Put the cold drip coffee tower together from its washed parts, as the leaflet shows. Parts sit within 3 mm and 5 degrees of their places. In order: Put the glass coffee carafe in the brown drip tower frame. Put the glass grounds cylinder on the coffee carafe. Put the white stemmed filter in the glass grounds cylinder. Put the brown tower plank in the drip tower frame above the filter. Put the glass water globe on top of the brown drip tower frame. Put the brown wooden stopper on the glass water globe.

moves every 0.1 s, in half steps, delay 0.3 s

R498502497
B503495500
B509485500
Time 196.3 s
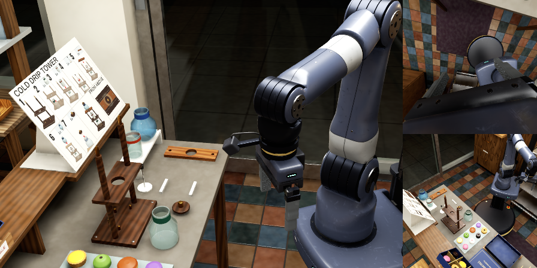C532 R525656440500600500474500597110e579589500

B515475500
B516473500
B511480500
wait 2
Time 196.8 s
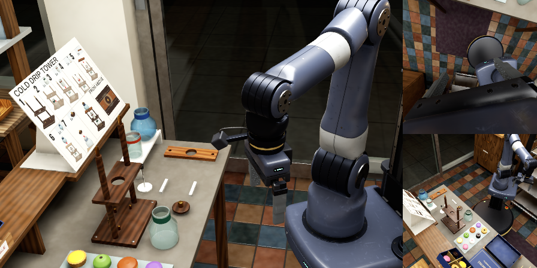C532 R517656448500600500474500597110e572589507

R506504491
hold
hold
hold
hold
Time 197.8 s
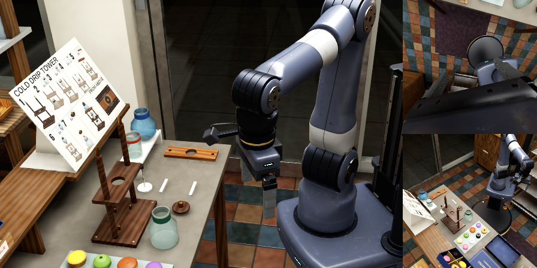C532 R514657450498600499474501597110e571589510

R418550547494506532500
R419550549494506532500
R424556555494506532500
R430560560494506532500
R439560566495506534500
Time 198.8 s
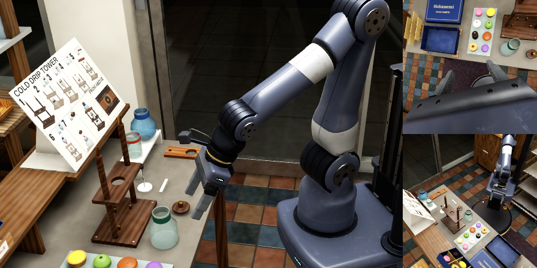C532 R479686482444582490484501599078e576590508

R496536531499504518500
R496526518500502513500
R496520508500502507500
R496524508500504507500
R488532524499504516500
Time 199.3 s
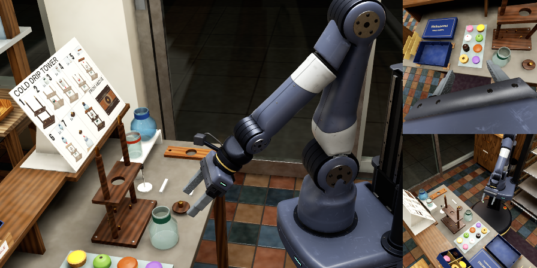C532 R478694494430571490487501599078e572589505

R483542543500506523500
R478548554499506526500
R476550561499506528500
R470548560499508528500
R468546557499508528500
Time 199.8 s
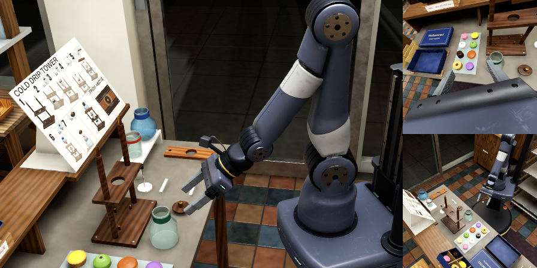C532 R474702505420559492491500600078e553590505

R465546556499506528500
R468544554499506526500
R476532541500506520500
R484522525501504514500
R490512510
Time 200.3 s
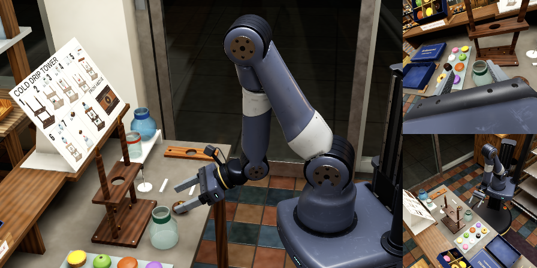C532 R466715523407536497497500600078e513609524

R496508501500500503500
R498504497
hold
hold
hold
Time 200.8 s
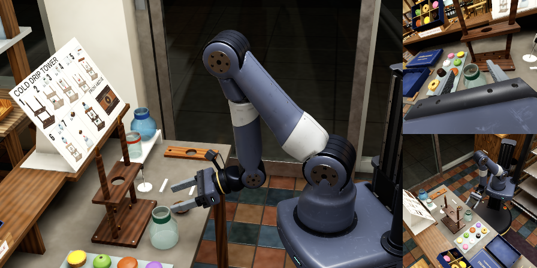C532 R464717526405531498498500600078e506616531

hold
hold
R497504492
hold
R498504494
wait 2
R484518492
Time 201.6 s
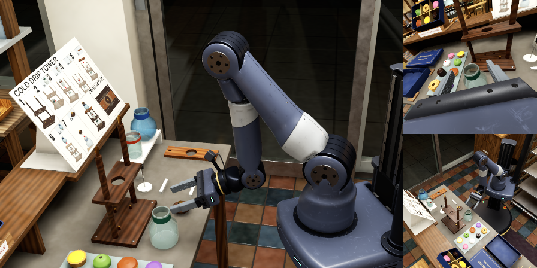C532 R464717525405531498498500600078e506616530

R472532489
R464540489
R467540492501502502500
R466538495
R469536496500500500500
R475530496
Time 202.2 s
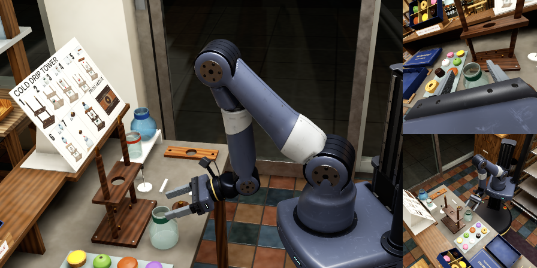C532 R458724524405531498498500600078e498624528

R480522497
hold
hold
R498502497500500500460
R498504497500500500460
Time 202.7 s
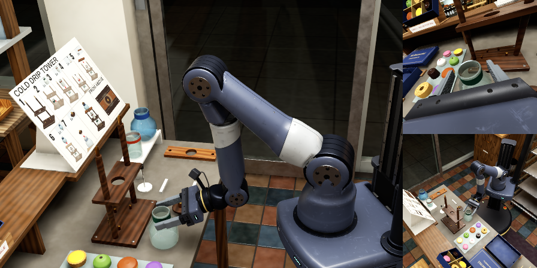C532 R452731524405530498498500600078e493630527

R499504496500500500460
R499502496500500500460
R498502497502500499460
R498502497502500499460
R499502498500500500490
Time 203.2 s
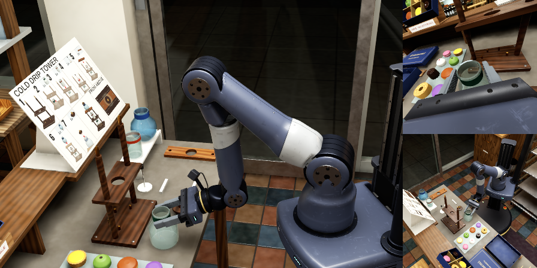C532 R452731523405530498498500600049e493630527

R499502498500500500490
R498502497500500500490
hold
hold
hold
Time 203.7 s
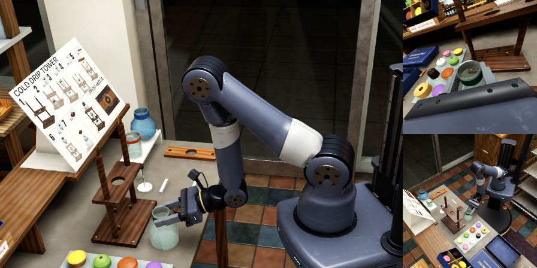C532 R452731524405531498498500600049e493630527

hold
R500484497
R500466497
R502462496
R500472497
R498484497
hold
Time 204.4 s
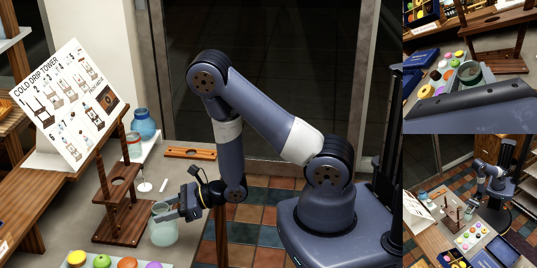C532 R452725524405531498498500600049e497623526

R498500497
hold
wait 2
R488496514500508500500
R476492535500516500500
R468504554500524500500
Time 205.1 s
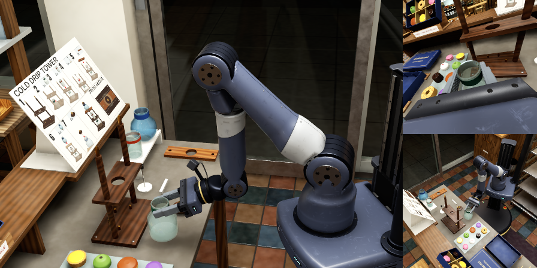C532 R452722524405531499499500600049e500621525

R464520565501530502500
R457524560501528502500
R452518549500522500500
R446510531
R445508517
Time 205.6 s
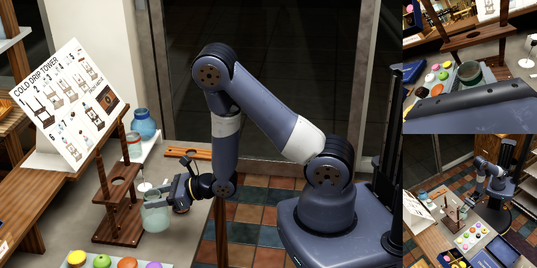C532 R443724538406530518519500598049e498623525

R456506508
R470502503
R483500500
hold
R498502497
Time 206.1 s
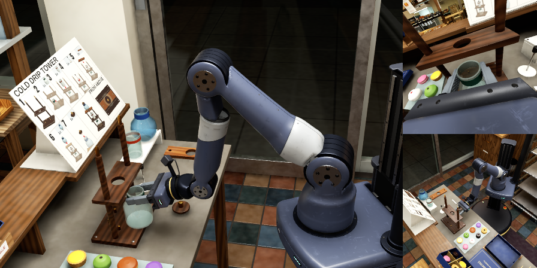C532 R431726544407530523524500597049e496625525

R498502497
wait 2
R486502501
R471502504
R462504506
R462504506
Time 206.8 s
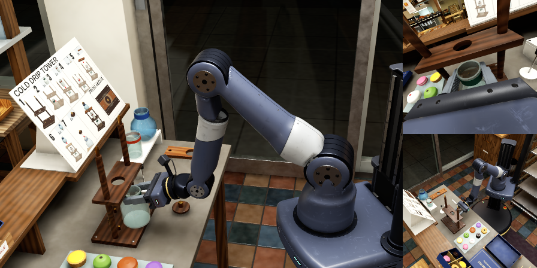C532 R429726544407530523524500597049e496625525

R471504504
R481504502
R490504500
R496504498
R499504498
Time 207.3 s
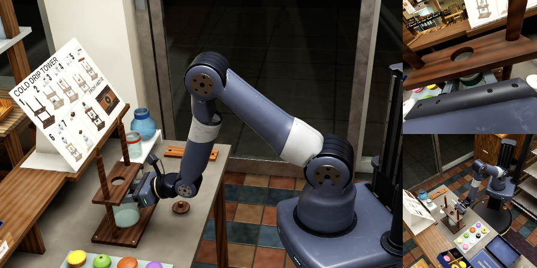C532 R421726546407530523524500597049e495627525

hold
hold
R498504497500500500520
hold
hold
hold
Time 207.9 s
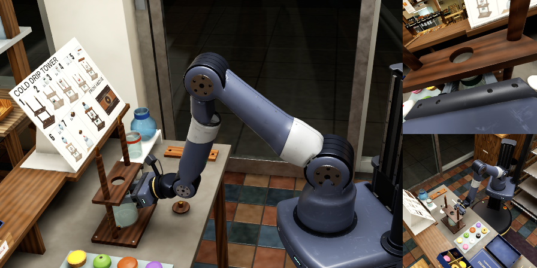C532 R421727546407530522524500597059e494627525

R500504497
hold
hold
hold
R518494491
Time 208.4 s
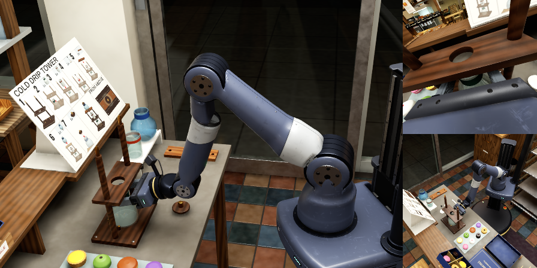C532 R421727546407530522524500597069e494627525

R539486485
R552482483
R559482485
R565482496502502499500
R568484514500504497500
R561486544499508496500
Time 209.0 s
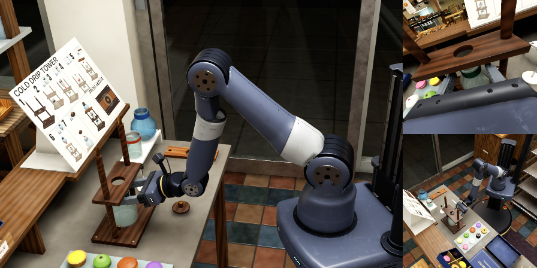C532 R430724544407530522524500597069e498622524

R550488573499510496514
R543490587499512496500
R538490594499516496500
R528490597498518494500
R516492601498520494500
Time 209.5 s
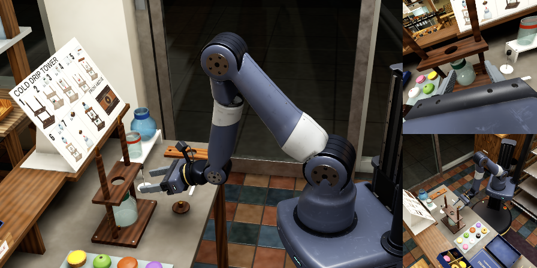C532 R448719558410534529531500595082e509615534

R500492600499522496500
R481490597499524496500
R461490592498528494500
R448492584496528495500
R443494573498528497500
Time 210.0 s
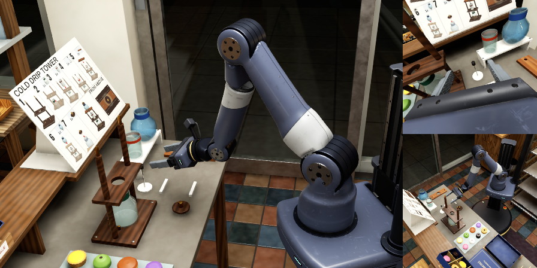C532 R450716586419538545548500588083e517613542

R444496562498526497500
R455496539498520497500
R471498522499514498500
R483498508
R493502500
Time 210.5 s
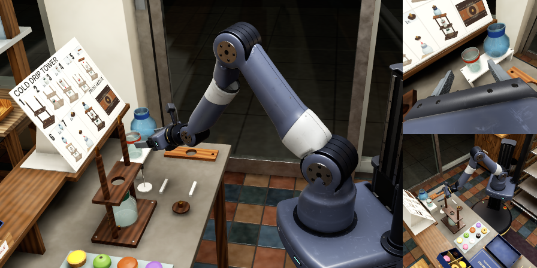C532 R438714604432542560566500575083e512617542

R498502497502502499500
hold
R498502497500500500500
hold
hold
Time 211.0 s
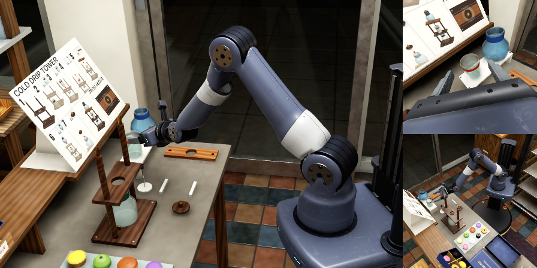C532 R435713607435542563570500572083e511617541

R486514508
R473526518
R466532525
R466530525
R469530526
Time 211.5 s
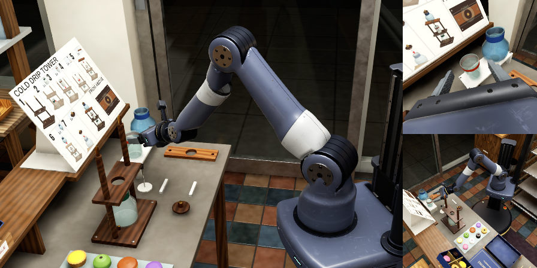C532 R434715608435542563570500572083e509620543

R472528523
R476522518
R480516513
R489508506
hold
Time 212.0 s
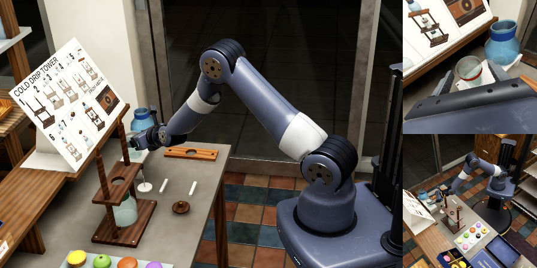C532 R426723616435542563570500572083e504630548

R498502497
R498502497500500500460
R498502497500500500460
R499502496500500500460
R499502496500500500460
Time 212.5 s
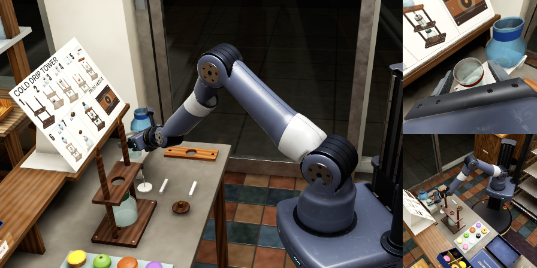C532 R424724617435542563570500572078e503631549

R498502497500500500460
R498502497500500500490
R498502497500500500490
R498502497500500500490
hold
hold
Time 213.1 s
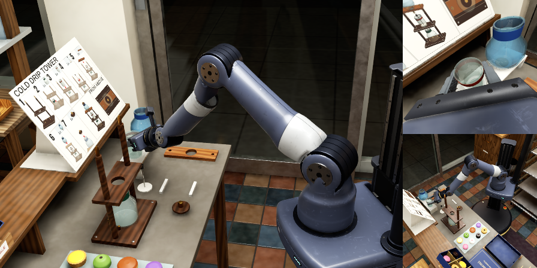C532 R424724617435542563570500572058e503631549

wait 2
R499482496
R499460496
R498446497
R498448497
R498458497
R497472500
R497486500
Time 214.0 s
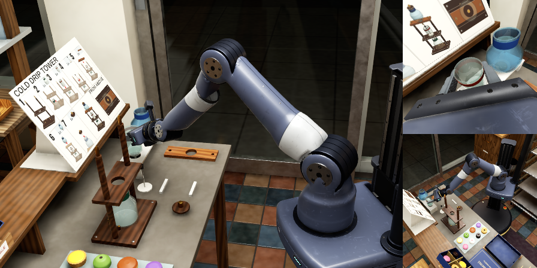C532 R424715617435542563570500572058e507625546

R498494497
R498498497
hold
hold
hold
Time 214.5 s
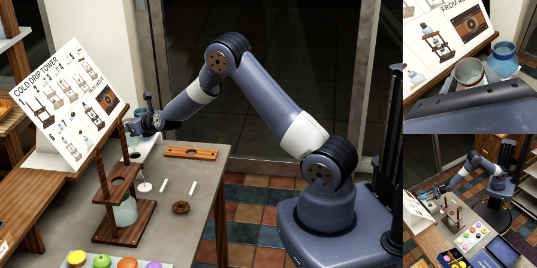C532 R424710618435542563570500572058e508622545

R516480488502494499500
R532458479502486499500
R544442472500482500500
R550436467500480500500
R553430457500478500500
R553428450500478500500
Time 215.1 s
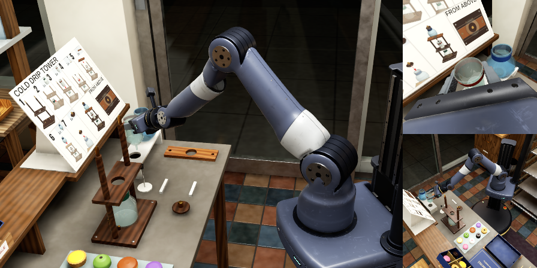C532 R430702614430542558563500577058e516614543

R553430440500480500500
R551430429500480500500
R542438416500480500500
R529450406500482500500
R510472397500484500500
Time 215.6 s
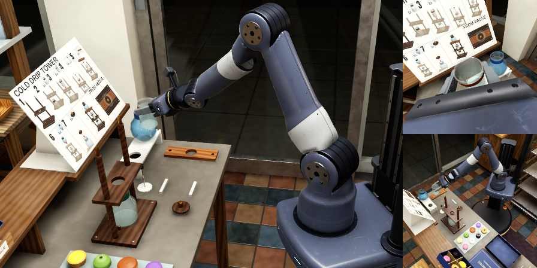C532 R445682601420542543547500588058e536598532

R493492388500484500500
R473514388500486500500
R458526391500488500500
R449532396500488500500
R443532401500488500500
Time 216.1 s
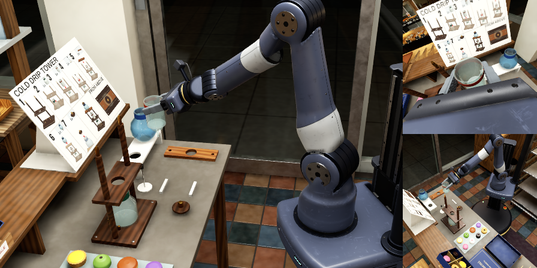C532 R449675577415542532535500594058e546592518

R431530409500490500500
R421524419501494502500
R420522437501496502500
R430522457500496500500
R455532477
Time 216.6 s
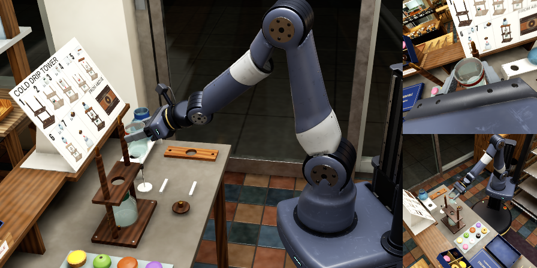C532 R433682553413542524526500596058e535595515

R483544490
R495544496
R498536497
R498522497
hold
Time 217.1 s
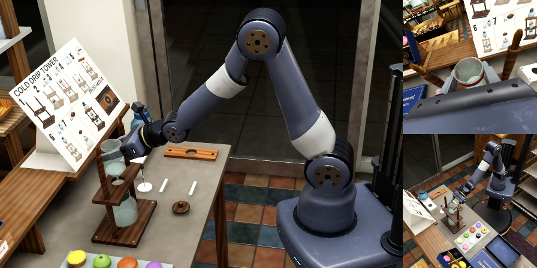C532 R421691546412542522524500597058e523600516

hold
hold
R498510497
R498516497
R496520495
R498518494
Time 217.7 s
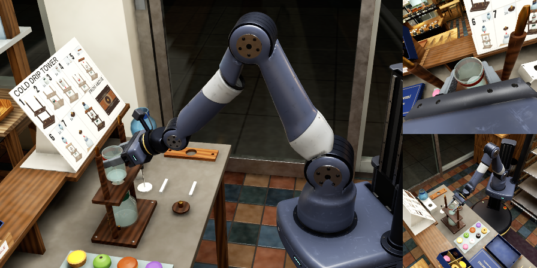C532 R421694546412542522524500597058e521602517

R499516496
R499514496
R498510497
R498506497
hold
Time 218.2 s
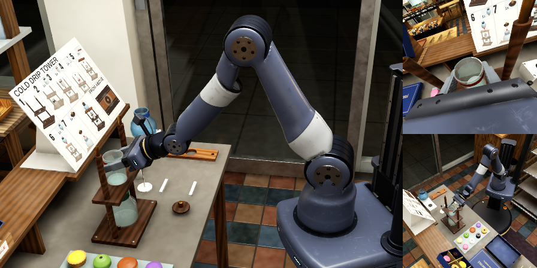C532 R421698546412542522524500597058e518604518

hold
R499504496500500500517
hold
hold
hold
hold
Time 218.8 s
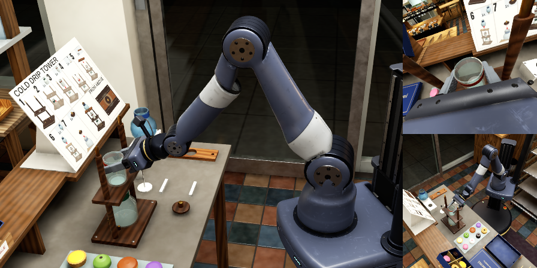C532 R421699546412542522524500597063e517604518

hold
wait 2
R517492490
R540482483
R553476480
R555482486
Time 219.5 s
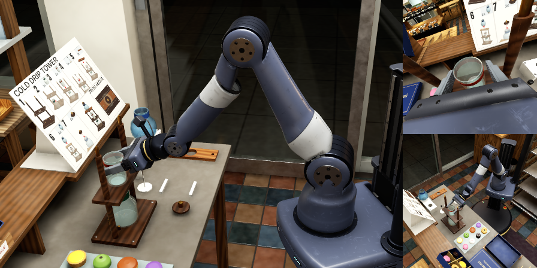C532 R424697545412542522524500597075e519603517

R556514505
R555548526502500499466
R546566548
R540564563
R537560575
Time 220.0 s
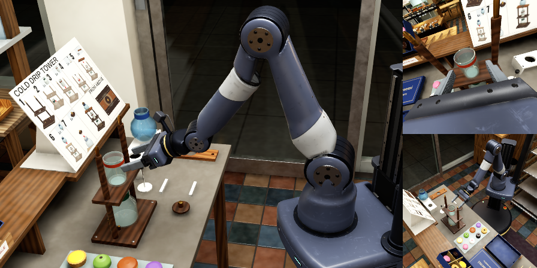C532 R438699547412542522524500597074e526599518

R533554580
R524552585
R514554585
R501554577
R491548564
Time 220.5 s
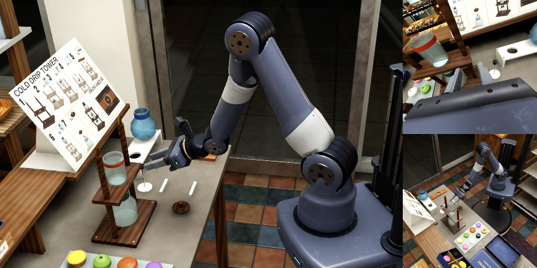C532 R448715570412542522524500597041e520608537

R487536545
R488524527
R492514509
R496506501
hold
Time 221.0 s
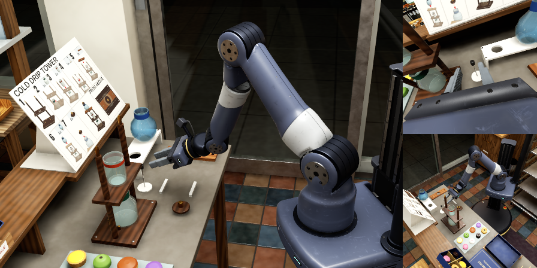C532 R446724583412542522524500597041e516619550

hold
R481512502
R462524506
R453530508
R455528507
R464524505
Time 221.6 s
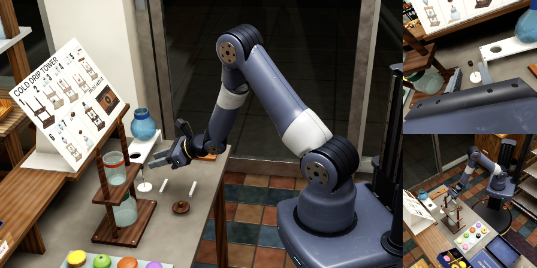C532 R443726585412542522524500597041e513622551

R472518503
R486510501
hold
hold
R499502496500500500460
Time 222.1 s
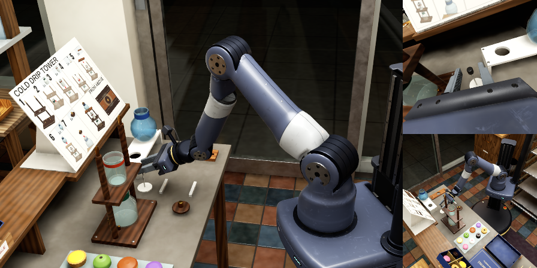C532 R433732587412542522524500597041e508628552

hold
hold
hold
hold
hold
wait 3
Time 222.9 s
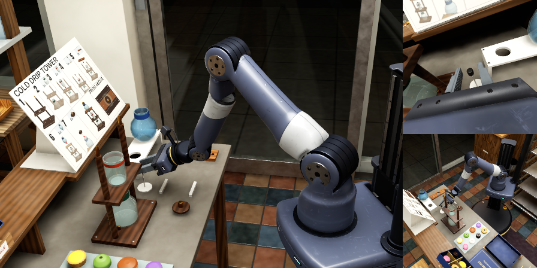C532 R433732587412542522524500597029e508628552

hold
hold
hold
R499482498
R498462497
R499460496
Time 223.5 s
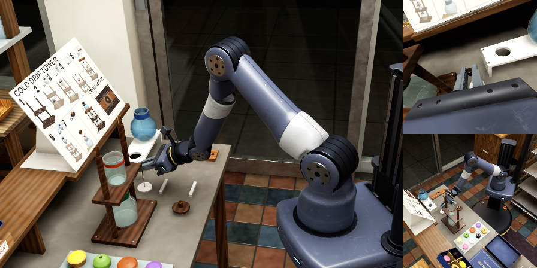C532 R433732587412542522524500597013e508628552

R499470496
R500484497
hold
hold
hold
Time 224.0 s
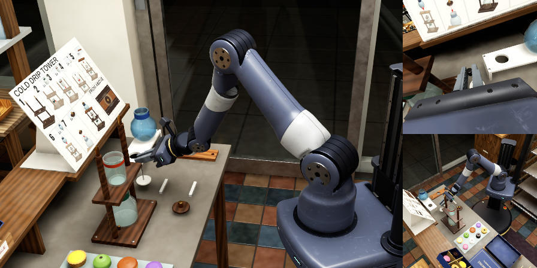C532 R433723587412542522524500597013e512622549

R503476490500502500500
R506448485500504500500
R512422479500508500500
R516410475500508500500
R516402471500508500500
R514400469500508500500
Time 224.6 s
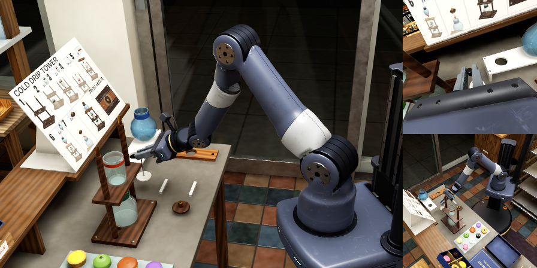C532 R435716585413542524527500596013e517613543

R512404463501508502500
R513408458501508502500
R510414447500506500500
R509422438500506500500
R504440439500506500500
